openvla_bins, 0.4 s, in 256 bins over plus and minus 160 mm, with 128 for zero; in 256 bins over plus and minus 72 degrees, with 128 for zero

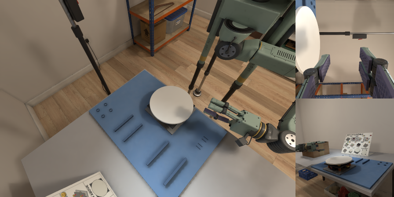R 245 38 524, -86 -44 27, -1 -51 -86, 50. Base. Camera 666, -4 -52 -85

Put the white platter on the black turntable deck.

done
